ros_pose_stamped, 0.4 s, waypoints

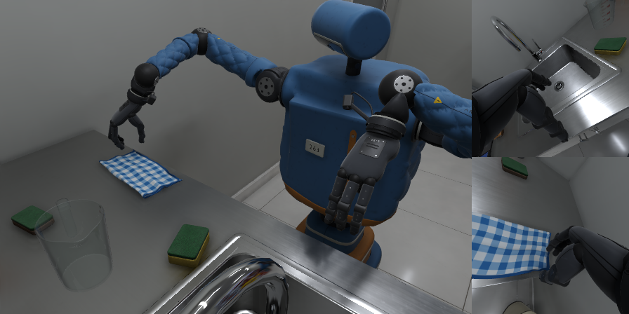R 460 -543 57, -13 4 -99, 82 -56 -13, 45, tips 17 16 123, 26 78 125, 6 78 124, -15 78 121. L 472 174 167, 0 0 -100, -100 0 0, 96, tips 17 13 122, 29 -106 123, 6 -107 125, -18 -107 121. Camera 994 329 563, -67 -55 -51, -63 78 -1
right_pose: {position: {x: 0.4597, y: -0.5430, z: 0.0571}, orientation: {x: -0.883, y: -0.464, z: 0.047, w: 0.049}}
right_gripper: {position: 0.0454}
right_thumb: {thumb_x: 0.0168, thumb_y: 0.0160, thumb_z: 0.1234}
right_index: {index_x: 0.0263, index_y: 0.0776, index_z: 0.1247}
right_middle: {middle_x: 0.0056, middle_y: 0.0781, middle_z: 0.1245}
right_ring: {ring_x: -0.0154, ring_y: 0.0781, ring_z: 0.1209}
left_pose: {position: {x: 0.4723, y: 0.1740, z: 0.1669}, orientation: {x: -0.708, y: 0.706, z: 0.001, w: 0.000}}
left_gripper: {position: 0.0960}
left_thumb: {thumb_x: 0.0169, thumb_y: 0.0126, thumb_z: 0.1220}
left_index: {index_x: 0.0291, index_y: -0.1060, index_z: 0.1235}
left_middle: {middle_x: 0.0056, middle_y: -0.1069, middle_z: 0.1246}
left_ring: {ring_x: -0.0180, ring_y: -0.1070, ring_z: 0.1210}

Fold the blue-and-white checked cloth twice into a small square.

right_pose: {position: {x: 0.4869, y: -0.5479, z: 0.0568}, orientation: {x: -0.969, y: -0.244, z: 0.028, w: 0.023}}
right_thumb: {thumb_x: 0.0164, thumb_y: 0.0165, thumb_z: 0.1235}
right_index: {index_x: 0.0265, index_y: 0.0773, index_z: 0.1248}
right_middle: {middle_x: 0.0056, middle_y: 0.0783, middle_z: 0.1245}
right_ring: {ring_x: -0.0155, ring_y: 0.0782, ring_z: 0.1209}
left_pose: {position: {x: 0.4724, y: 0.1741, z: 0.1667}, orientation: {x: -0.708, y: 0.707, z: 0.001, w: 0.000}}
